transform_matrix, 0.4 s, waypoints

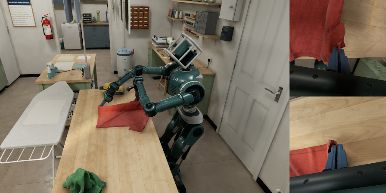R 688 -125 950, 57 1 -82, 0 -100 0, 2. L 383 -117 998, 0 -31 -95, -4 -95 30, 3. Base. Camera 611 1366 1790, -17 -87 -46, -98 18 2
right matrix: 0.820 0.003 0.573 0.688 -0.001 -1.000 0.005 -0.125 0.573 -0.005 -0.820 0.950; gripper: 0.002
left matrix: 0.999 -0.045 -0.003 0.383 -0.043 -0.951 -0.305 -0.117 0.011 0.305 -0.952 0.998; gripper: 0.003
base: 0.000 0.000 0.000

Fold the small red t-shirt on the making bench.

right matrix: 0.813 0.003 0.583 0.687 0.038 -0.998 -0.047 -0.123 0.582 0.060 -0.811 0.946; gripper: 0.000
left matrix: 0.999 0.036 -0.011 0.384 0.030 -0.942 -0.335 -0.110 -0.022 0.335 -0.942 0.994; gripper: 0.001
